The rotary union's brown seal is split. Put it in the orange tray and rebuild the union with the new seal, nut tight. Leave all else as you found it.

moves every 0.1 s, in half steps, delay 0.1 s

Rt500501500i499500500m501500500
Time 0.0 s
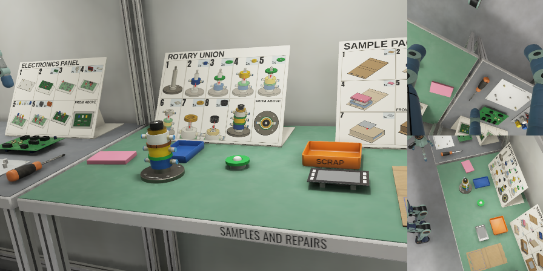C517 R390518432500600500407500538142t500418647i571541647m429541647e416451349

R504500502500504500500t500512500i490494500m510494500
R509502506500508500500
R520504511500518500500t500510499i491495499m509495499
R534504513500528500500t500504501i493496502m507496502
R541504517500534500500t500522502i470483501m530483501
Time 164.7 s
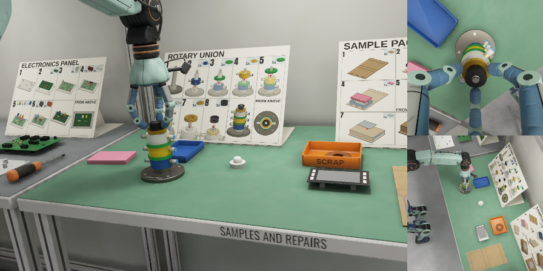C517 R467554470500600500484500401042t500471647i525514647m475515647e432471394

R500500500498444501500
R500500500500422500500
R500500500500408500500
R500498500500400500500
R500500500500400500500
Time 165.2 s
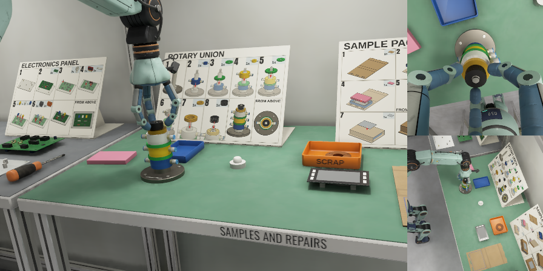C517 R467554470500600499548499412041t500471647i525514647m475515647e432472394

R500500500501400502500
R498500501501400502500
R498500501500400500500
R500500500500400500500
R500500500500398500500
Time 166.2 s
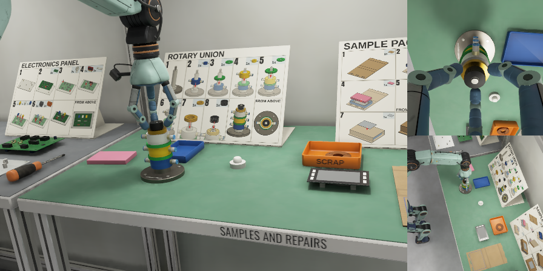C517 R467554470500600500568500573041t500471647i525514647m475515647e432471393

R501500502500400500500
R502500499500398500500
R502500499500400500500
R500500500500400500500
R500500500500398500500
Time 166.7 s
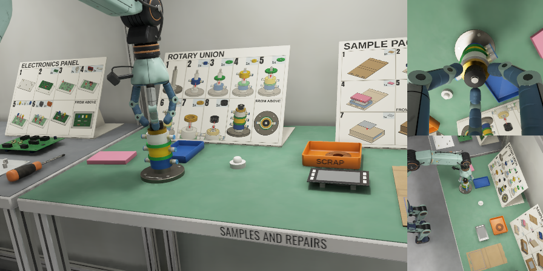C517 R467554470500600500481500598041t500471647i525514647m475515647e432472394

R500500500500404500500
R500500500500412500500
R500500500500434500500
R500500500500458500500
R500500500500480500500
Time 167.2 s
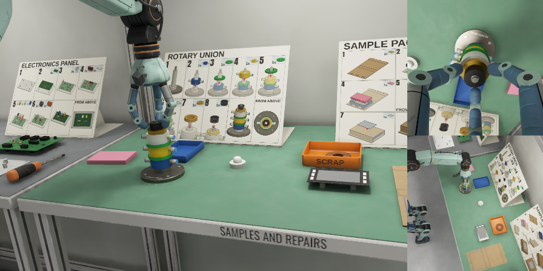C517 R467554470500600500418500557041t500471647i525514647m475515647e432471394

hold
hold
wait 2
R502502499
hold
hold
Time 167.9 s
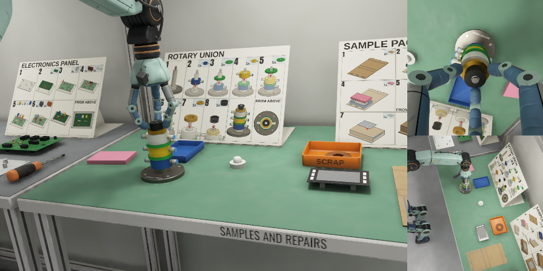C517 R468555470500600500415500553041t500471647i525514647m475515647e432471394

hold
Rt500506500i496498500m505497500
hold
Rt500506500i496498500m505497500
Rt500506500i496497500m505497500
Rt500506500i496497500m505497500
Rt500501499i496497500m501499499
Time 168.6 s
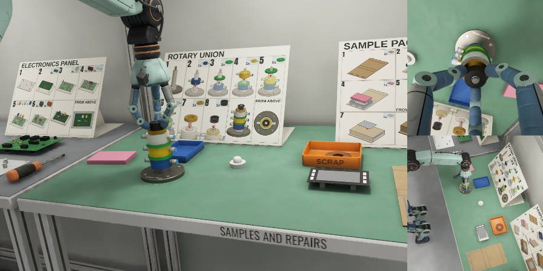C517 R468555470500600500415500553029t500479647i520512647m481512647e432471394

Rt500510495i490494495m512493494
Rt500527485i470483479m532481477
Rt500540471i457475457m544474456
Rt500542467i455474451m546473449
hold
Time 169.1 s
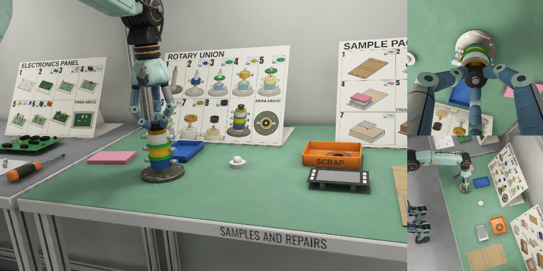C517 R468555470500600500415500553024t500481646i518510645m483511646e432472394

Ri455474452
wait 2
R498498501
hold
R497500502500510500500
R497500502500522500500
R497498502500540500500
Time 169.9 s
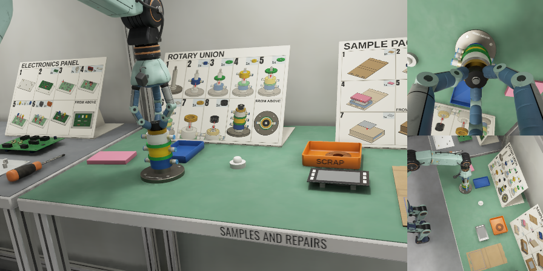C517 R468555470500600500418500557023t500482646i518510645m484511646e432472394

R497498502500558500500
R497498502500570500500t500540469m543471451
R497498502500576500500
R497498502500578500500
R498498504500578500500
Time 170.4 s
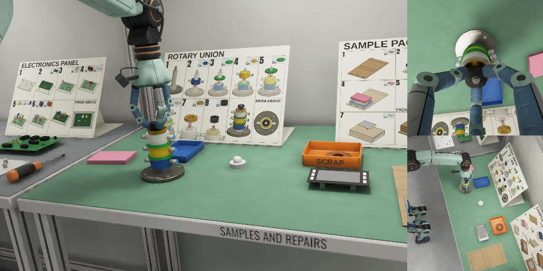C517 R468555470500600499463501593023t500481646i519509645m484511645e432472394

R498498504502578499500
R498498504502578499500
R498498504500578500500i453477452m543471452
R498498504500576500500
R498498504502574499500
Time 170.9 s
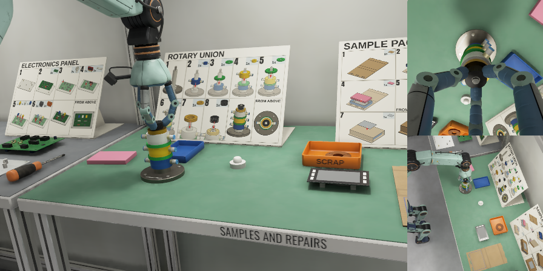C517 R468555470500600499534501594023t500481646i519509645m484511646e432472394

R498496504502566499500
R498496504502550499500
R500496503502532499500
R500496503501516502500
R501496504501506502500
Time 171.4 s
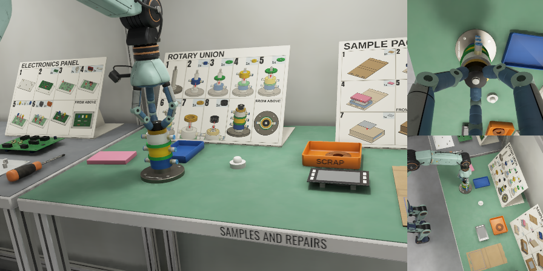C517 R467555470500600500572500569023t500481646i518510645m484511646e432471394

hold
hold
R500496503500510500500
R500496503500520500500
R500496503502524499500
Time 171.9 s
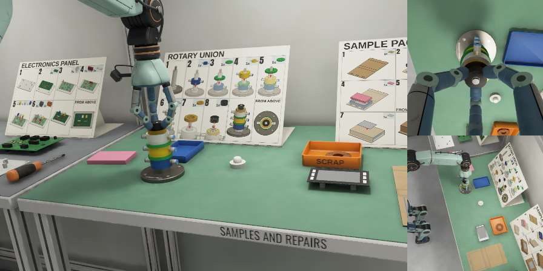C517 R467555470499600499576501565023t500481646i518510645m483511646e432472394

R500496503502522499500
R500496503500514500500
hold
hold
R500496503502510499500
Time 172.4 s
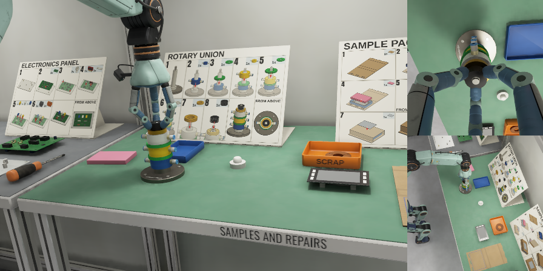C517 R467555470500600500584501555023t500481646i518510645m483511646e432472394

R500496503502520499500m544471451
R500496503500522500500
R500496503500522500500
R500496503500514500500
hold
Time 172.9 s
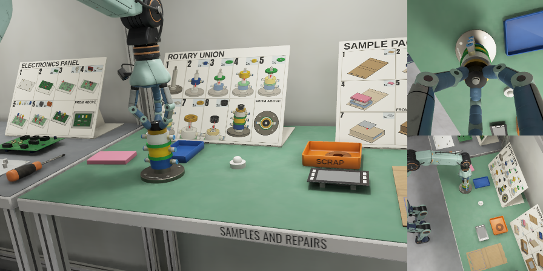C517 R467555470500600500591500540023t500481646i518510645m483511646e432471394

hold
R500496503502512499500
R500496503502520499500
R500496503500524500500
R500496503500522500500
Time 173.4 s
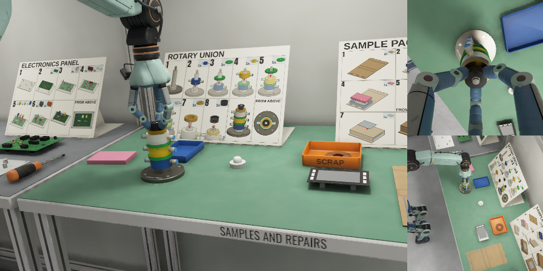C517 R467555470500600500596500529023t500481646i518510645m483511646e432471394

R500496503500514500500
hold
hold
R500496503502512499500
R501496502502524499500
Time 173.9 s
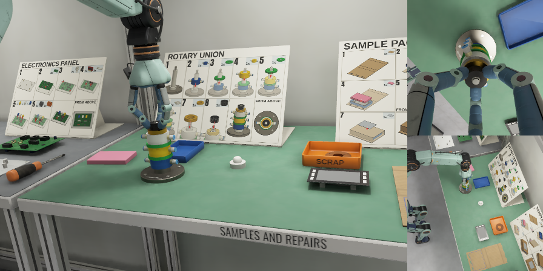C517 R467555470500600500598500522023t500481646i518510645m483511646e432472394

R501496502500528500500
R501496502500528500500
R501496502500518500500i453477451m543470451
hold
hold
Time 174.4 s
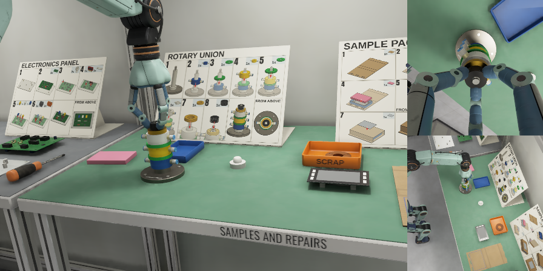C517 R467555470500600500600500503023t500481646i518510645m484511646e432472394

R501496502502512499500
R501496502502524499500
R501496502500528500500
R501496502500528500500
R501496502500518500500
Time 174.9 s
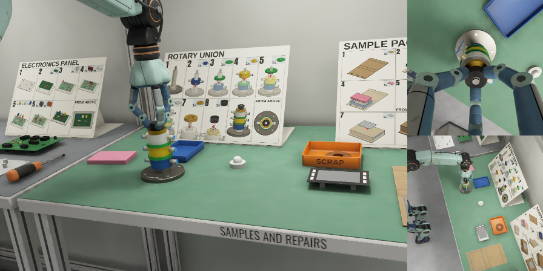C517 R467555470500600500599500487023t500481646i518510645m483511646e432471394

hold
hold
R501496502502514499500
R503496500502526499500
R503496500500528500500
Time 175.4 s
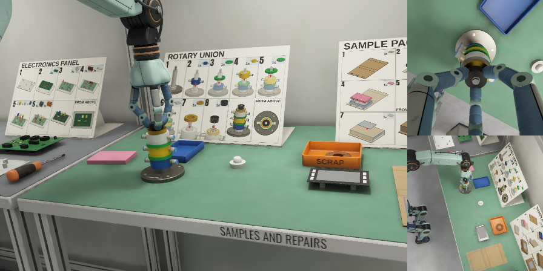C517 R467555470500600500596500473023t500481646i518510645m483511646e432471394

R501496502500526500500
R501496502500518500500
hold
hold
R501496502499510498500
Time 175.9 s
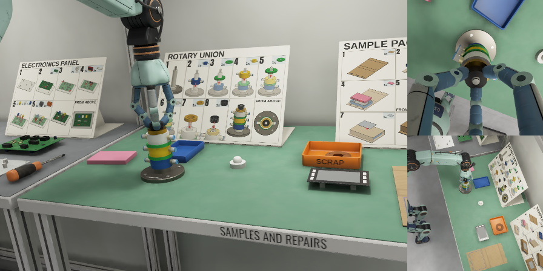C517 R467555470500600500593500462023t500482646i518510645m484511646e432472394

R501496502499518498500
R501496502502522499500
R501496502502520499500m542468451
R501496502500512500500
R502496503500506500500
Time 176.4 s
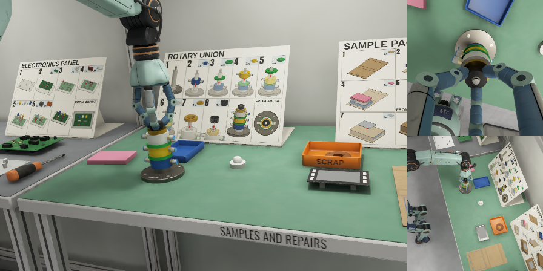C517 R467555470500600500587500450023t500482646i519509645m484511646e432471394

hold
hold
R501496502500510500500
R503496500500518500500
R504496502500522500500i452479451
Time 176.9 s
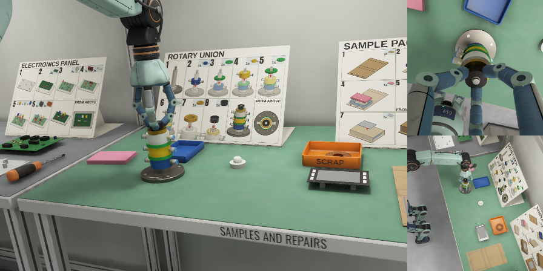C517 R467555470500600499584500446023t500481646i519509645m484511646e432472394

R501496502502520499500
R501496502502514499500
hold
hold
R504496502500510500500t501540470i452480450m541466451
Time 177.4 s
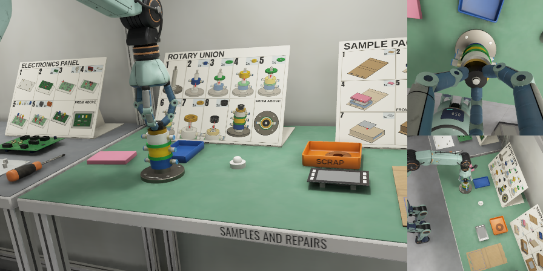C517 R467555470500600500579500438023t500482646i519509645m484512646e432471394

R504496502500518500500
R503496500500522500500
R501496502500520500500
R501496502502514499500
hold
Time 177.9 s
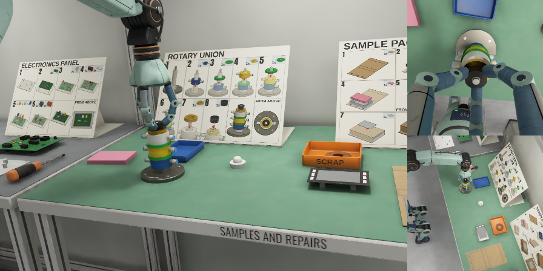C517 R467555470500600500570500429023t500482646i519509645m484512646e432472394

hold
R503496500499512498500t501540470i451481451m540465450
R503496500499520498500
R503496500500522500500
R501496502500522500500
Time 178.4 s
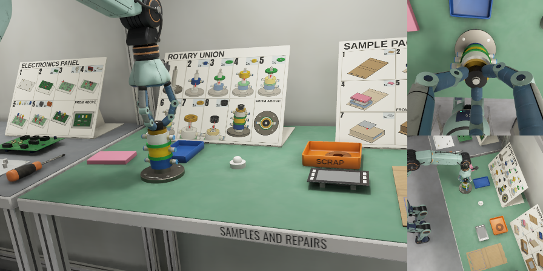C517 R467555470500600500564499424023t500481646i519508645m485512646e432472394

R501496502500516500500
hold
Rt501540470i450483451m539463450
hold
Rt501540470m539463449
R503496500502512499500t501540470i450484451
R500496500502520499500t501540470
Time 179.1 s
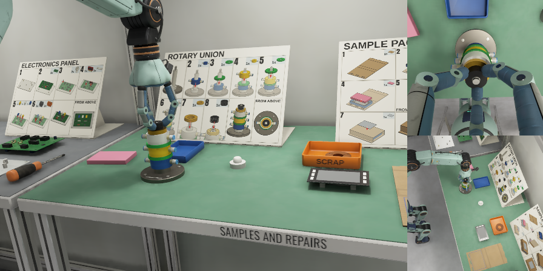C517 R467555470500600499559500419023t500482646i519508645m485513646e432472394

R502496499500524500500t501540470
R503496500500522500500t501540470
R503496500499516498500t501540470m539462449
Rt502540470i450485451
Rt502540470
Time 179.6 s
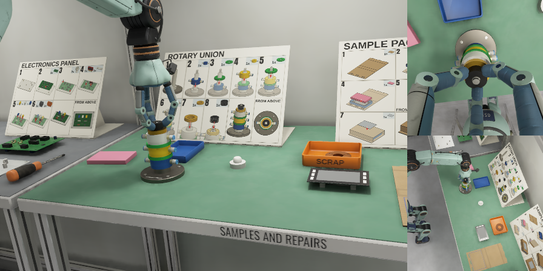C517 R467555470500600499548499412023t500481646i519508645m485513646e432472394

Rt502540470i449485451m538462449
R502496499500506500500t502540470
R502496499500512500500t502540470i449486451
R502496499500520500500t502540470m539461448
R502498499500524500500t502540470m538461449
R502498499500524500500t502540470
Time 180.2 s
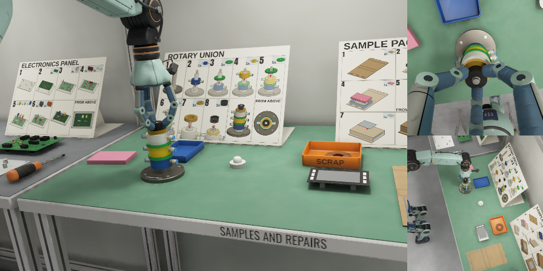C517 R467555470500600499543500410023t500481646i519508645m485512646e432472394

Rt502540470
Rt502540470i449487451
Rt502540470
Rt502540470m537460449
R502498499500508500500t502540470i448487451
R502498499500514500500t502540470
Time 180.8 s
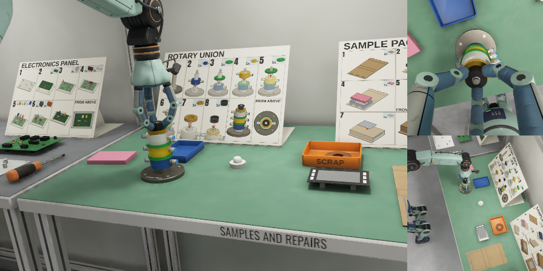C517 R467555470500600500535500406023t500482646i519508645m485513646e432472394

R502498499499520498500t502540470i448488451
R502496499499524498500t502540470
R502496499500524500500t502540470
Rt502540470
R502496499502510499500t502540470i448488450
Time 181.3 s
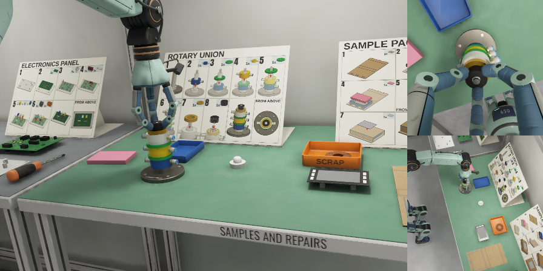C517 R467555470500600499523500403023t500482646i520507645m485513646e432472394

Rt502540470
Rt502540470
Rt502532479i452487459m538465455
Rt501512495i480493491m517485489
Rt500499500i501500500m499500500
Rt500497500i502502500m497501500
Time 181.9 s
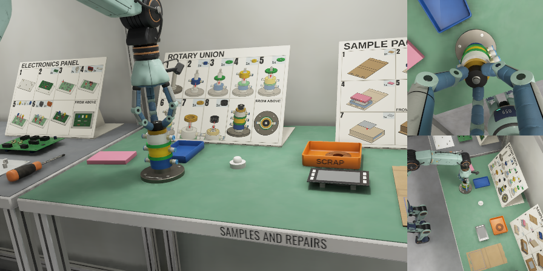C517 R467555470500600500522500402025t500480646i521506646m486514646e432471394

Rt500496500i502504500m495501500
Rt500491500i507508500m489502500
Rt500490500i505507501m488502500
Rt500494500m492500500
Rm497499500
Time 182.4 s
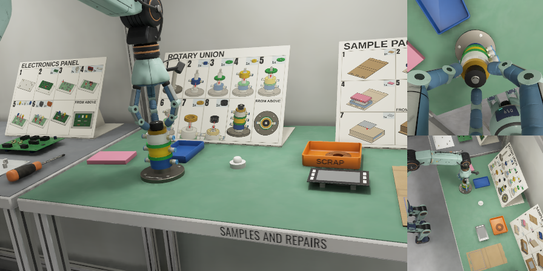C517 R467555470500600500520500402045t500469646i527514646m474517646e432471394

Ri500501500
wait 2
R500496500t500488500i511507500m490506500
R500490500t500478500i519511500m481511500
R500480500
R499472498m489506500
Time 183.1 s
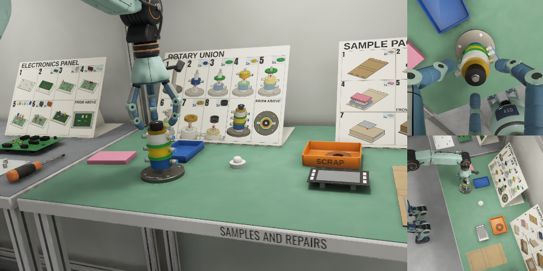C517 R467553470500600500520500402075t500454647i539522647m461523647e432471393

R498460497i504503500
R497450492
R493444483
R489440471
R483440458
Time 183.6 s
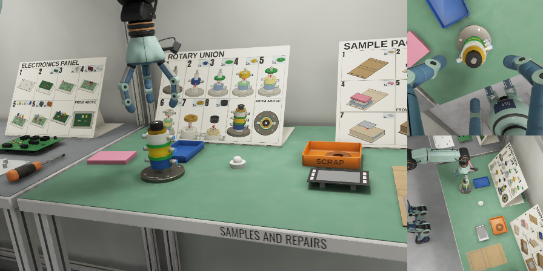C517 R466541467500600500520500402089t500447646i546526647m454526646e430468390

R479446449
R478454447
R480466450
R485476461
R491484477
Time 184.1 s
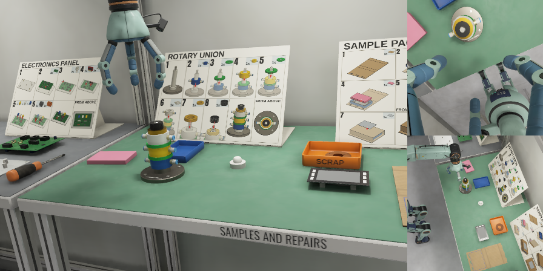C517 R461528454501600501520501402089t500447646i546526647m454526646e423459375

R496492491
hold
hold
hold
hold
